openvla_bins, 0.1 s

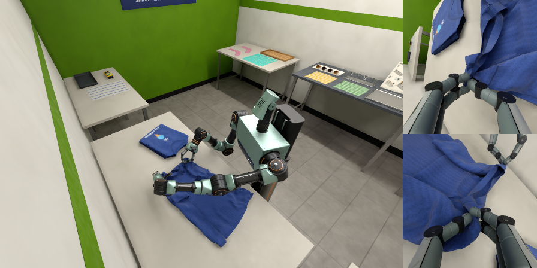R -120 199 1328, -49 87 4, -86 -48 -18, 0, tips 0 -5 142, 12 7 144, -12 8 144. L -274 284 1192, -26 2 97, 52 85 12, 0, tips 0 4 141, 12 -8 145, -12 -6 144. Base. Camera 1895, 0 -75 -67

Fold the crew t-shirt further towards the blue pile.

127 127 130 127 128 128 0 128 128 128 128 128 128 128 128 128 127 128 130 127 128 128 0 128 128 128 128 128 128 128 128 128 132 118 127
